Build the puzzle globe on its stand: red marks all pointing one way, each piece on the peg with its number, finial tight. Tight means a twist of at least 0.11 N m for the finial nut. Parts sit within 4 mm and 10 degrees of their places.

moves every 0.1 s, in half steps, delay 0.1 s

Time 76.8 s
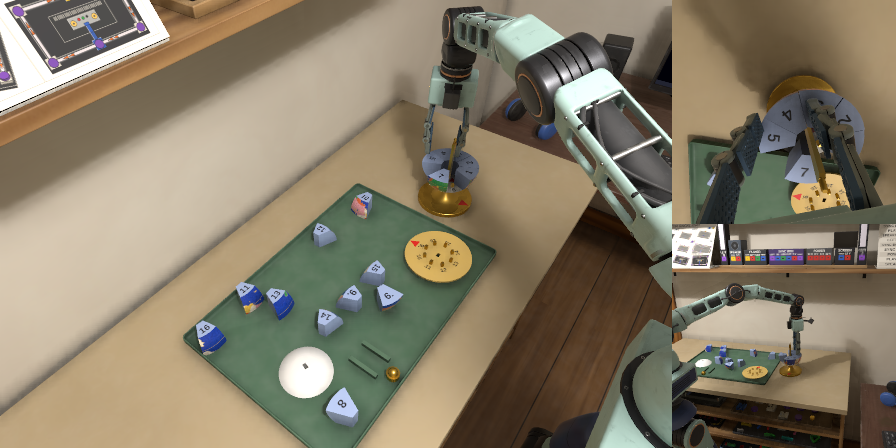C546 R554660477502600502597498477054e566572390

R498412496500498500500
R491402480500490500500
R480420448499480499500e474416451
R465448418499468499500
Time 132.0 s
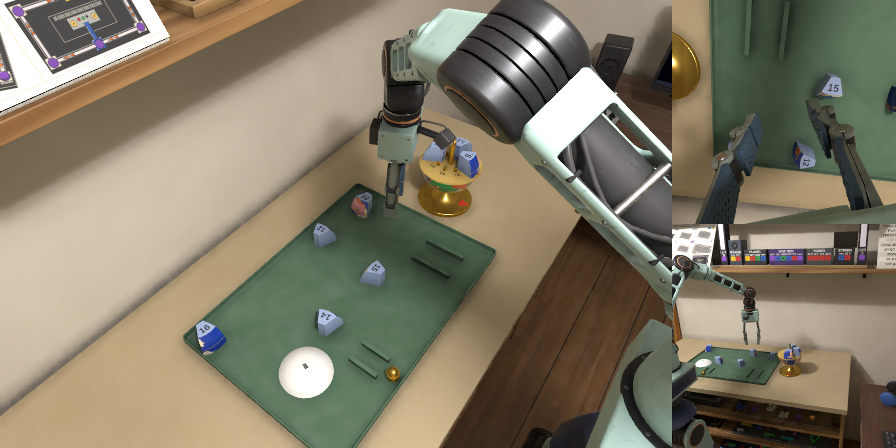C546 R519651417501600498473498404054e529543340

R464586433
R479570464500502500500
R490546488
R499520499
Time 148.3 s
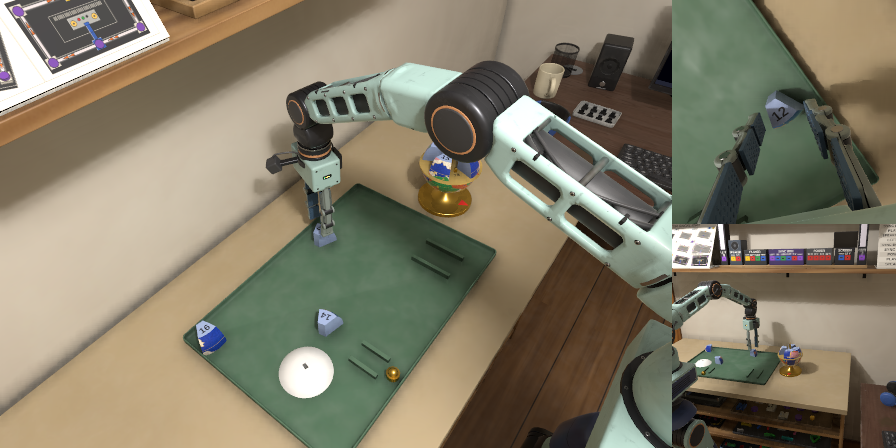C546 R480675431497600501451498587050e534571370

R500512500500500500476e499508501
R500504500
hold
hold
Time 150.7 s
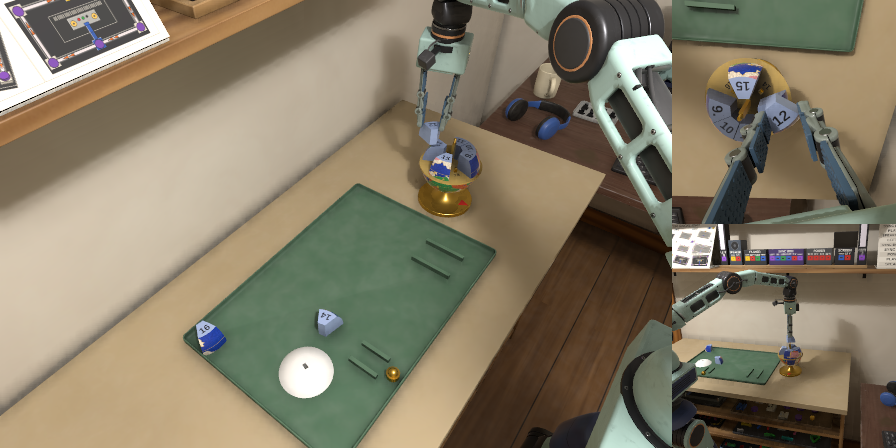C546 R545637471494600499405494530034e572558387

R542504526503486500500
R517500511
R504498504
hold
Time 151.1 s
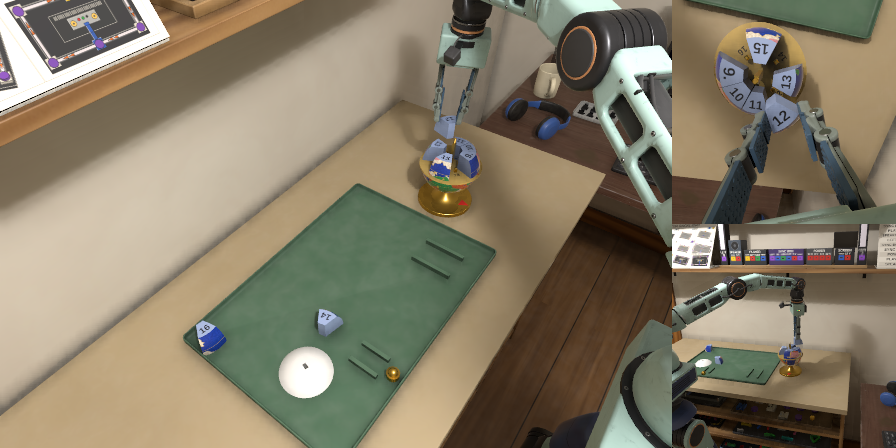C546 R553638476494600500403494522034e577563390

hold
R501510499500502503500
R503520497500504506500
R503528494
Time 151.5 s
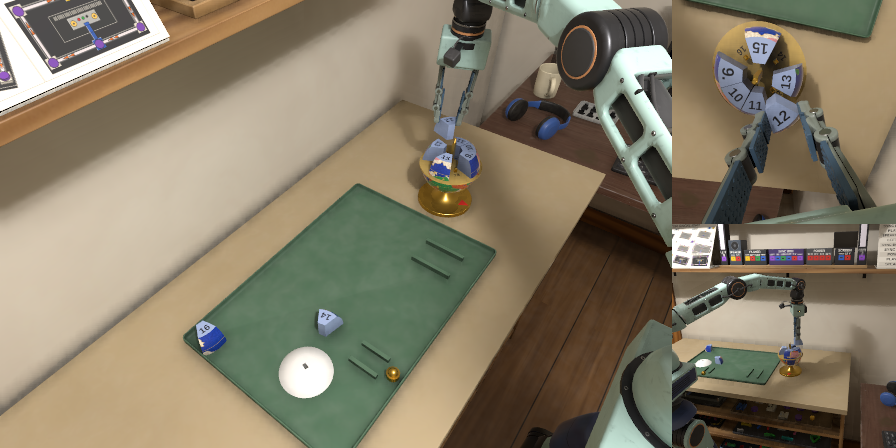C546 R553639476493600500403493523034e577563390

R501528493
R500526492
R501520493
R503510494
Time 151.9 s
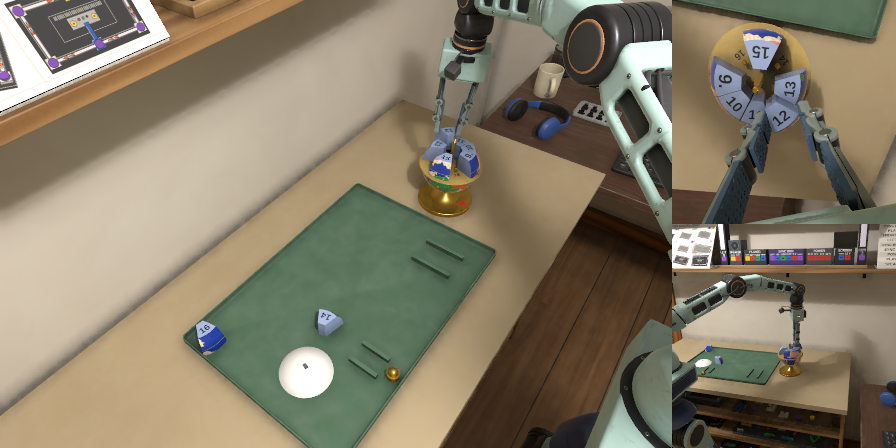C546 R553645474491600500403492524034e579561390

hold
hold
hold
R499502499
R499506499497502500500
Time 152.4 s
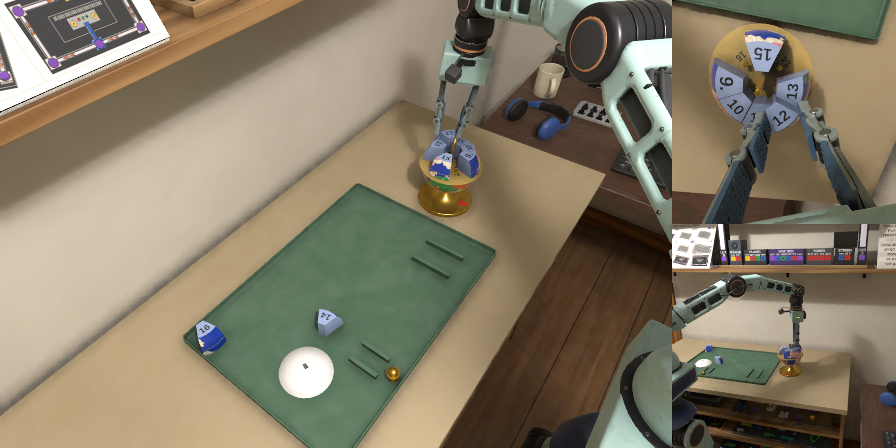C546 R553646474491600500403492524034e579560389

R500508497
R501510499
R501508499
R499508499
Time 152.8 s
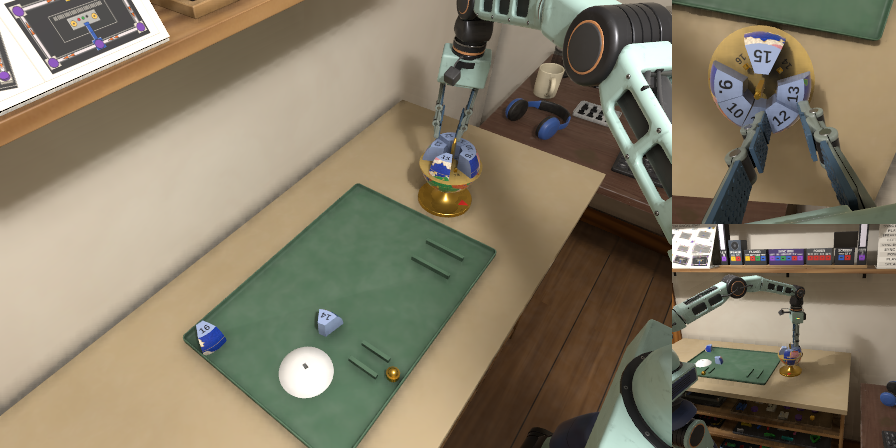C546 R553648473491600499403492525034e579561390

hold
hold
hold
hold
R500500500500500500514
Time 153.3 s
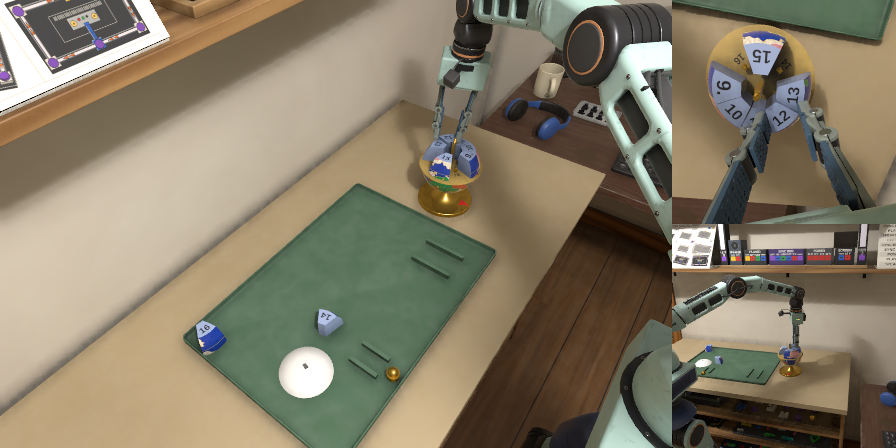C546 R553649473491600499403492525034e579561390

R501500499500500500510
hold
hold
R499498501
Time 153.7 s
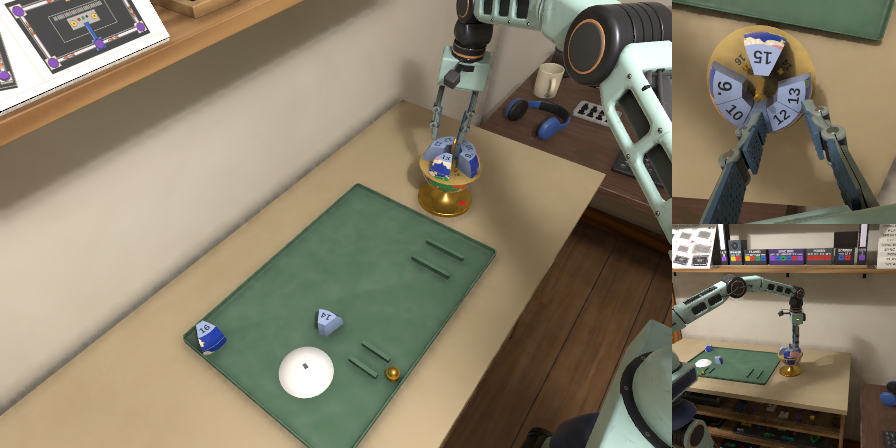C546 R553649473491600499403492525044e579561390

R499484501
R499466499
R494452489500508500500e488472486
R484452476499520499500
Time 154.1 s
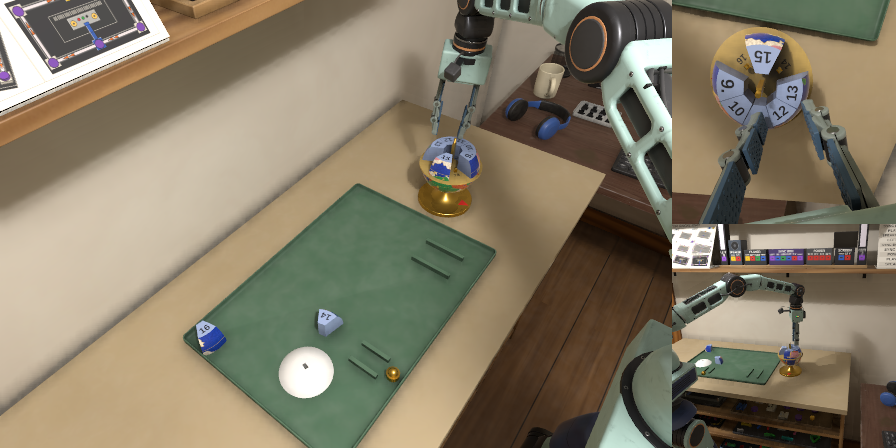C546 R553644473491600499404492525044e579560389

R464470447496544499500
R447490420496568499500
R435498400496584499500
R429500392494590497500
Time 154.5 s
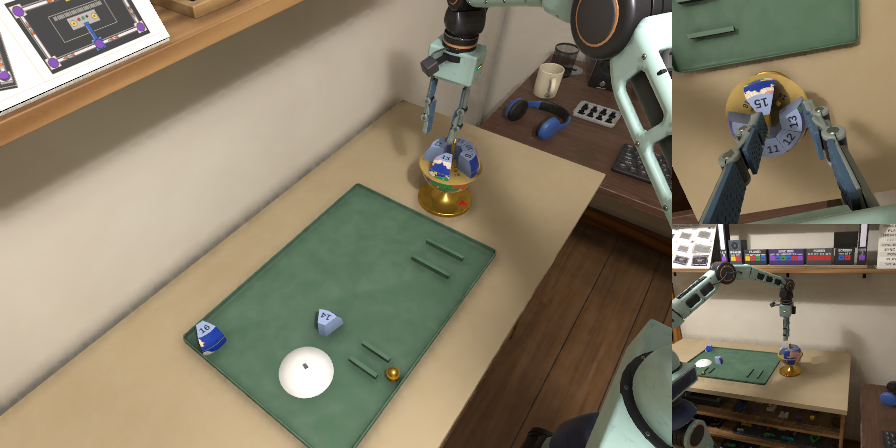C546 R544639460492600501421493560044e573547381

R429500389494592497500
R429500389494594497500
R429498389494594497500
R427500388496594499506
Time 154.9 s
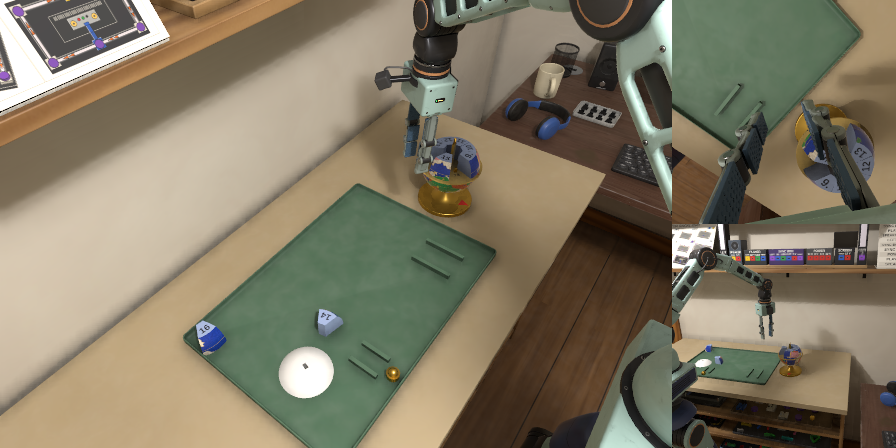C546 R528639437494600503478496597044e563533364

R429502386496594499500
R432502389496594499500
R429500395496594499500e457486426
R427502393496592499500e455492428
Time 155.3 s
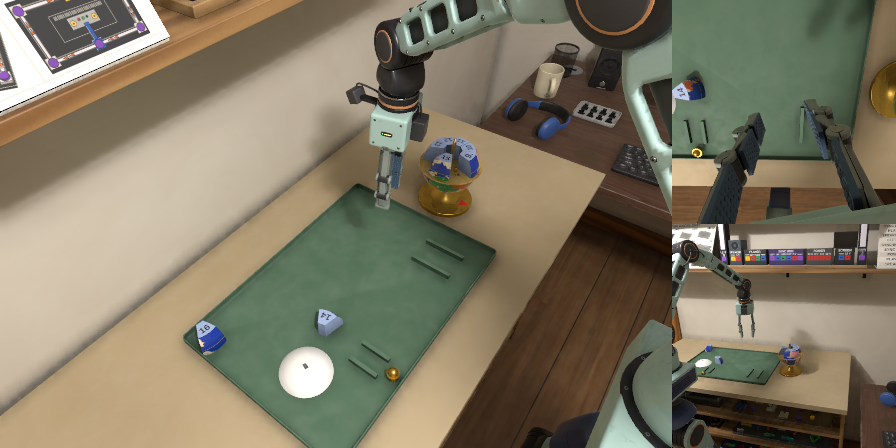C546 R513639413497600504547498588050e554526347

R429522392496590499500e456502433
R433548393496590499500
R433574399496586499500
R435588409499578499500
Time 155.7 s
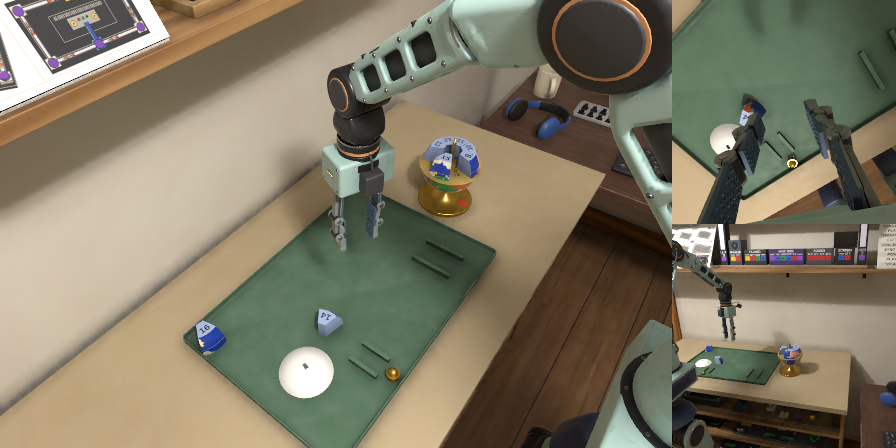C546 R498646390500600503592499540050e544526332

R444598422499566499500
R457596438500552500500
R476576464500532500500
R491548486499514501500
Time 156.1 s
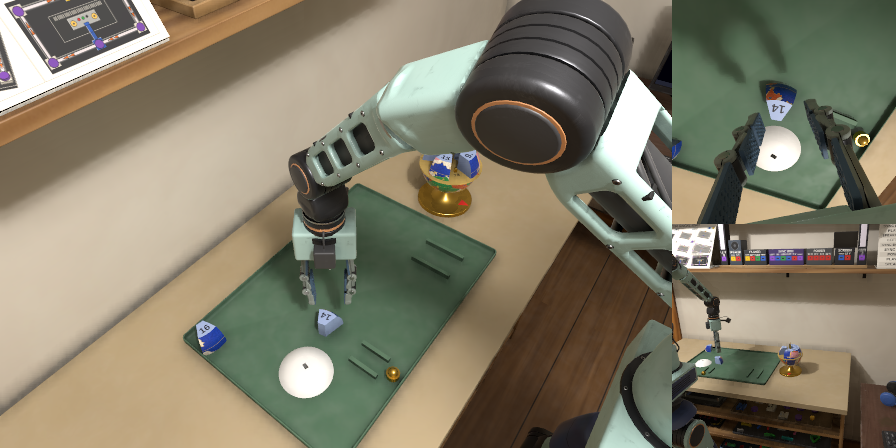C546 R488666374503600502600497496050e529537324

R499522499
hold
R500498500501500501500
R500498500
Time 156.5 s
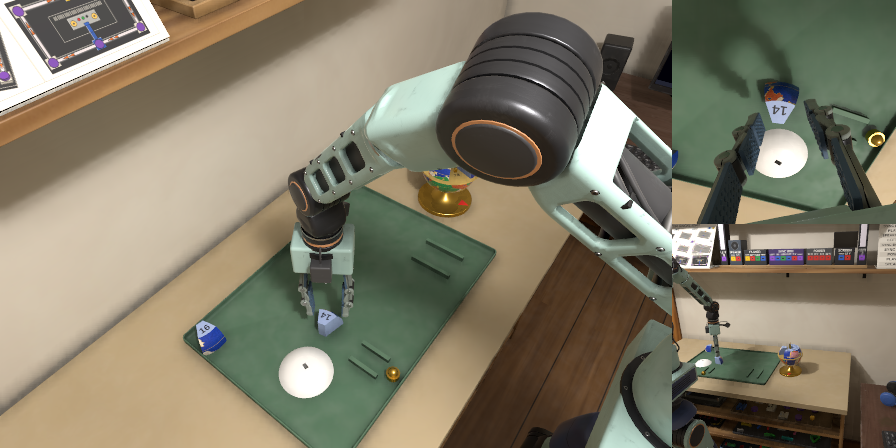C546 R487671374502600502600498492050e526540325

R500500500500500500500
R500502500
R501510501
R500520503
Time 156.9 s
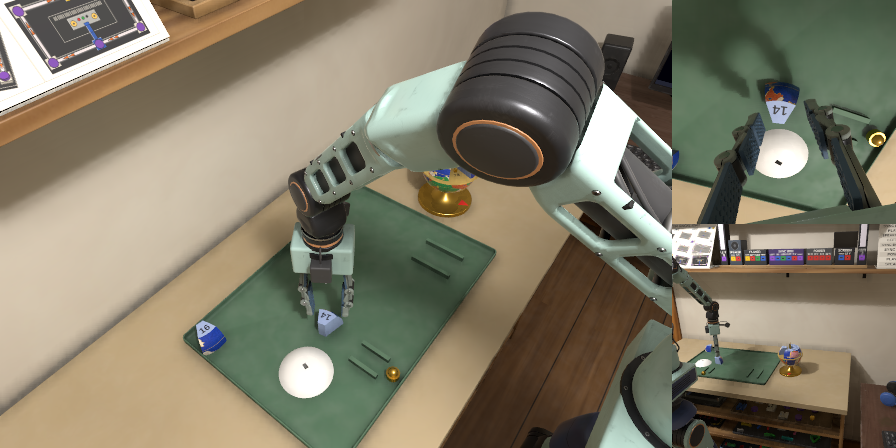C546 R487671374502600502600498492050e527540324

R499528501
R499528501
R500520500
R500510500500500500476
